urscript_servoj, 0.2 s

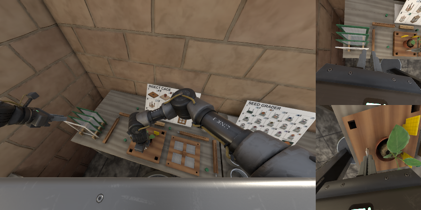R joints 70 -19 -118 81 -66 -15 117, 338 94 109, 0 0 -100, 96 -27 0, 2. L joints 89 96 -93 123 -57 -3 91, 407 496 357, 45 -21 -87, -43 -90 0, 14. Torso joints 938. Base. Head 0 52. Camera 125 1 827, 62 0 -79, 0 -100 0
servoj([1.2270, -0.3307, -2.0631, 1.4099, -1.1489, -0.2588, 2.0368]) # right
rq_move(250) # right
servoj([1.5570, 1.6742, -1.6318, 2.1551, -0.9895, -0.0521, 1.5870]) # left
rq_move(223) # left
set_torso([0.938])
set_base([0.000, 0.000, 0.0000])
set_head([0.0008, 0.9062])

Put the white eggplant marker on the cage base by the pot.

servoj([1.1947, -0.3156, -2.0333, 1.3934, -1.1701, -0.2901, 2.0085]) # right
rq_move(255) # right
servoj([1.5559, 1.6742, -1.6334, 2.1542, -0.9871, -0.0527, 1.5855]) # left
set_base([0.000, 0.000, -0.0002])
